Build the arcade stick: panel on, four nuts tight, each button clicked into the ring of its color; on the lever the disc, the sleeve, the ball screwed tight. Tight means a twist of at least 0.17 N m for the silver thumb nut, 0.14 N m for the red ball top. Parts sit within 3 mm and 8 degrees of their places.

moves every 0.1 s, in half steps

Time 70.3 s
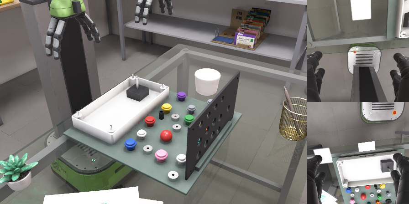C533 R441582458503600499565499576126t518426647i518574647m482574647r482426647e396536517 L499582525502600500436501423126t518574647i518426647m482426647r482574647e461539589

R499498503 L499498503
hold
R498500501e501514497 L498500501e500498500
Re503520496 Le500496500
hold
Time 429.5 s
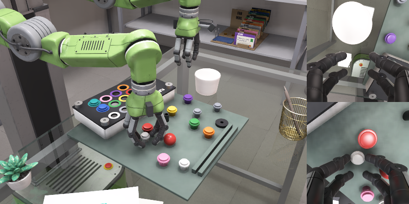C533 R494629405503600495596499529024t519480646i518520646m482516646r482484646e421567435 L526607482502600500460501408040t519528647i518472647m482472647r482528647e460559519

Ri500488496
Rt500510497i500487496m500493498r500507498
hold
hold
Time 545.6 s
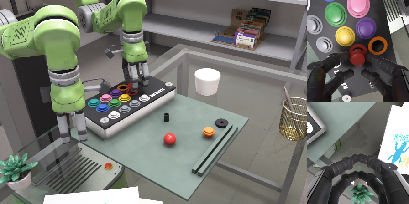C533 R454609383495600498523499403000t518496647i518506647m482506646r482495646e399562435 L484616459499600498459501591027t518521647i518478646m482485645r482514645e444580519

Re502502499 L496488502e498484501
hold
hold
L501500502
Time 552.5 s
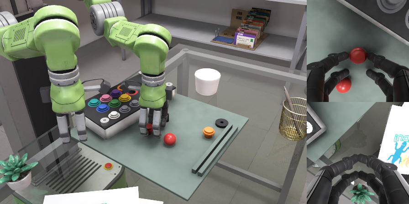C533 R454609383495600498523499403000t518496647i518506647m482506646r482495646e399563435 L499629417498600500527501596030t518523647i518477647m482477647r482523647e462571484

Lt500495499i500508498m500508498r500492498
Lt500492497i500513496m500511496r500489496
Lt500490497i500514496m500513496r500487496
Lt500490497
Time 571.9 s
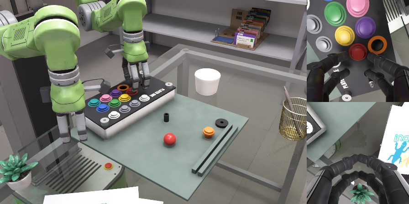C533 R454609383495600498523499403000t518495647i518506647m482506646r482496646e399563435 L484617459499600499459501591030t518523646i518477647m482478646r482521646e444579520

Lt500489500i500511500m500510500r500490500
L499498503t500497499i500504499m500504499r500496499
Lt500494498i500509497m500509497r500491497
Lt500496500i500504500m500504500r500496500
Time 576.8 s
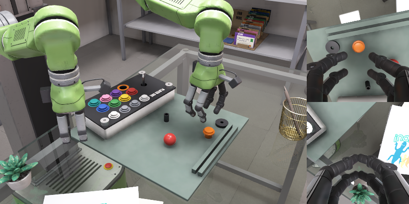C533 R454609383495600498523499403000t518495647i518506647m482506646r482496646e398563435 L533616416501600500425501434038t518527647i518473646m482473647r482527647e485536474

L504500498
L498498501499502498500
hold
hold
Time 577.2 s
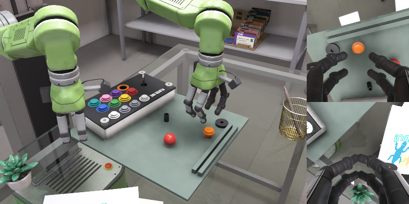C533 R453609383495600498523499403000t518495647i518506647m482506646r482496646e398563435 L533616416502600500423501437038t518527647i518473646m482473647r482527647e485536474

L500508504
Re504498498 L502522504e504518498
L501540502
L499552503
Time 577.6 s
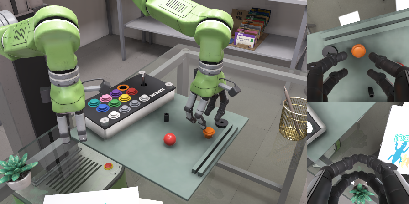C533 R453609383495600498523499403000t518495647i518506647m482506646r482496646e398563435 L534623416502600500423501437038t518527647i518473646m482473647r482527647e486539473

L499544503
L496530502
L496512502
hold
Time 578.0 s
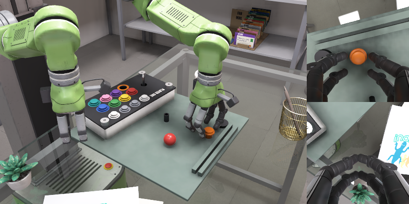C533 R454609383495600498523499403000t518495647i518506647m482506646r482496646e398563435 L534628416502600500423501437038t518527647i518473646m482473647r482527647e487541472

hold
hold
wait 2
L497496506e497510506
Le497510506
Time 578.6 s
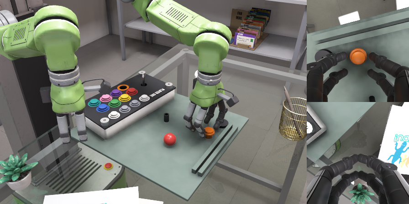C533 R454609383495600498523499403000t518495647i518506647m482506646r482496646e398562435 L534628416502600500423501436038t518527647i518473646m482473647r482527647e486542472

L497498506
hold
hold
L497500504
L496500505e496506502
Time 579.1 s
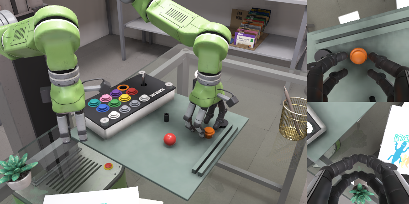C533 R454609383495600498523499403000t518495647i518506647m482506646r482496646e398562435 L533629416502600500423501436038t518527647i518473646m482473647r482527647e486542473

Le496508502
hold
L497498504
hold
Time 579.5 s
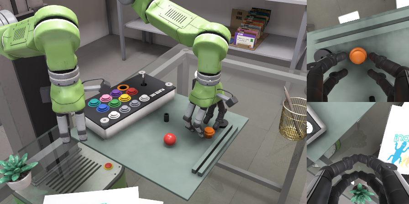C533 R454609383495600498523499403000t518495647i518506647m482506646r482496646e398562435 L533629416502600500423501436038t518527647i518473646m482473647r482527647e486544473

hold
L497498504t500497500i500502500m500503500r500497500
Lt500492500i500508500m500509500r500491500
Lt500497500i500502500m500502500r500498500
Lt500496499i500507499m500507498r500493498
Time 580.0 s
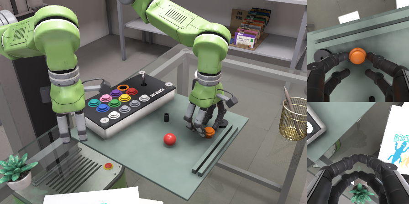C533 R454609383495600498523499403000t518495647i518506647m482506646r482496646e398562435 L533629416502600500423501437030t518522647i518476647m482478647r482522647e486543473

Lt500493497i500512496m500510496r500490496
Lt500491497i500514496m500513496r500487496
Li500512496m500509497r500491497
Lt500490497i500513496m500506498r500494498
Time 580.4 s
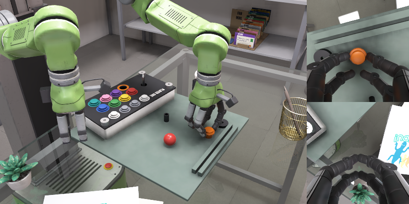C533 R454609383495600498523499403000t518495647i518506647m482506646r482496646e398562435 L533629416502600500423501437027t518522646i518478646m482489643r482511643e486543473

Lm500503499r500497499
Lm500501500r500499500
hold
L497496504
L497490504
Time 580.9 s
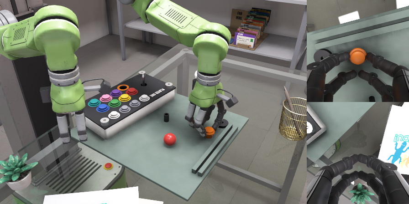C533 R454609383495600498523499403000t518495647i518506647m482506646r482496646e398562435 L533628416502600500423501436027t518521646i518478646m482491642r482509642e486543473

L498484505
L498474505
L495464507e492514511
L479458520500502500500
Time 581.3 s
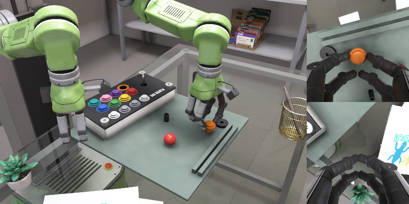C533 R454609383495600498523499403000t518495647i518506647m482506646r482496646e398562435 L533622416502600499423501437027t518521646i518478646m482491642r482509642e484545475

L458458536500504500500
L438460553501506502500
L421462565501508502500e442556561
R499498503 L415468570503508501500
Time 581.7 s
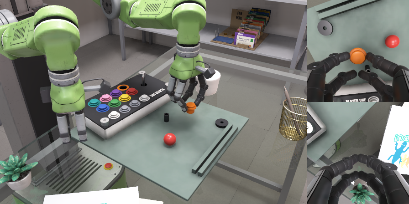C533 R454609383495600498523500403000t518495647i518506647m482506646r482496646e398562435 L519614428503600498420501441027t518521646i518478646m482491642r482509642e472558487

L414476573503508501500
L417484574504508503500
L418488575504508503500
L417488574504508503500
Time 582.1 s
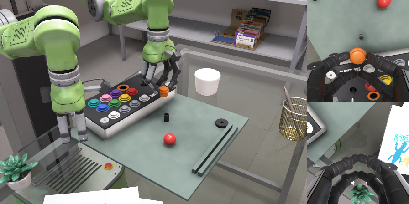C533 R454609383495600498523500403000t518495647i518506647m482506646r482496646e399562435 L500610444503600498416502445027t518521646i518478646m482491642r482509642e457565503

L412490574504508503500
L411494572504510503500
L411500570504508503500
L418506567504508503500
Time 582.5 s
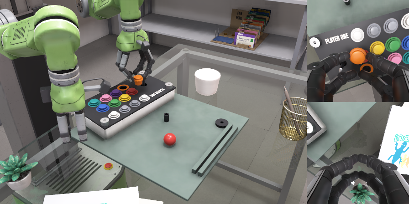C533 R454609383495600498523499403000t518495647i518506647m482506646r482496646e399562435 L481608459503600498413502451027t518521646i518478646m482491642r482509642e443567520

L427512564502508504500
L444520552502506504500
L461526537
L478528518503502501500
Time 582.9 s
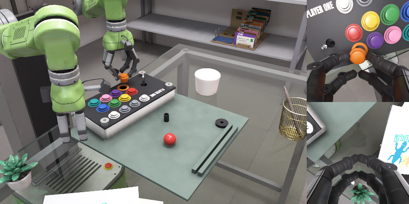C533 R454609383495600498523499403000t518495647i518506647m482506646r482496646e399562435 L470613469502600498411501454027t518521646i518478646m482491642r482509642e435569533

L491524505
L496514500
hold
hold
hold
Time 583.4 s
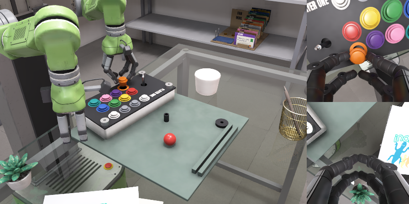C533 R454609383495600498523499403000t518495647i518506647m482506646r482496646e399562435 L470615469502600499411501454027t518521646i518478646m482491642r482509642e435571534

hold
hold
L502500499
hold
hold
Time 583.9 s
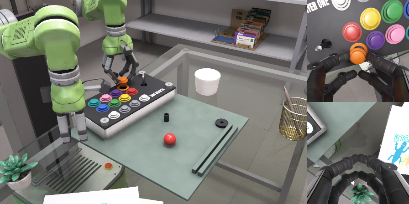C533 R454609383495600498523499403000t518495647i518506647m482506646r482496646e399562435 L470615468502600499411501454027t518521646i518478646m482491642r482509642e435571534

L498500501
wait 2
L496502502
L496506500
hold
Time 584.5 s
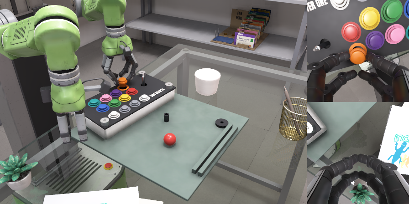C533 R454609383495600498523499403000t518495647i518506647m482506646r482496646e399562435 L470616468502600499411501455027t518521646i518478646m482491642r482509642e435571534

hold
hold
L497502504
L497506504
hold
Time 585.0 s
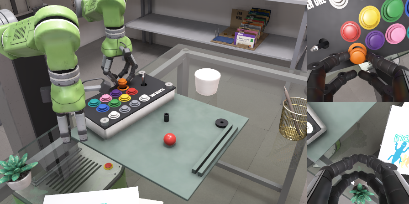C533 R454609383495600498523499403000t518495647i518506647m482506646r482496646e399562435 L469617468502600499411501454027t518521646i518478646m482491642r482509642e435572534

L499500503
hold
hold
L500500500
hold
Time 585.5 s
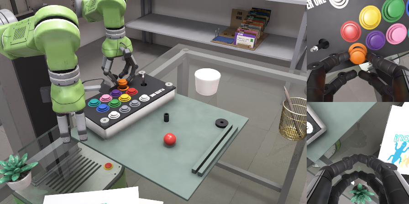C533 R454609383495600498523499403000t518495647i518506647m482506646r482496646e399562435 L470617468502600499411501454027t518521646i518478646m482491642r482509642e435572535

hold
hold
L498502501
L498504501
L498506501
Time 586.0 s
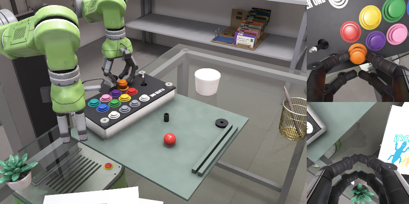C533 R454609383495600498523499403000t518496646i518505646m482505646r482496646e399562435 L470618468502600499411501454024t518520646i518479646m482491642r482509642e435572534

L501506502
L501504502t500491498i500514496m500502500r500498500
hold
hold
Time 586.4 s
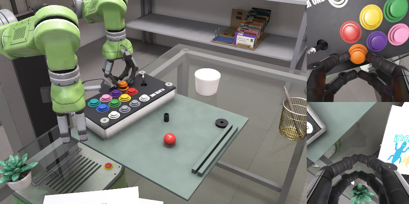C533 R454609383495600498523499403000t518496647i518506647m482506646r482496646e399562435 L470619468502600499411501455027t518521647i518478646m482492642r482508642e434573535

hold
L498502501
L498506501t500492498i500511497
Lt500497499i500504499
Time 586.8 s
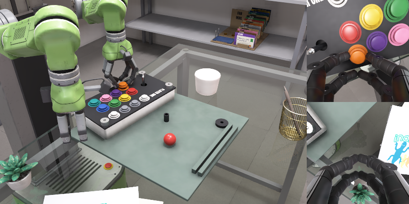C533 R454609383495600498523499403000t518496646i518505646m482505646r482496646e399562435 L470620468502600499411501455024t518520647i518480646m482493642r482507642e434573535

Lt500501500i500499500m500499500r500501500
Lt500504500i500496500m500497500r500503500
Lt500504500i500495500m500496500r500504500
Lt500504500i500496500m500495501r500505501
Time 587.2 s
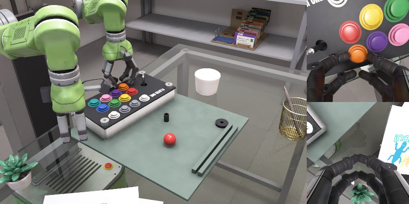C533 R454609383495600498523499403000t518496647i518506646m482506646r482496646e399562435 L470620468502600499411501454031t518524647i518476646m482490642r482510642e434573535

Lt500505500i500494501m500487503r500513503
Lt500503500i500497500m500487503r500513503
Lm500488503r500512503
hold
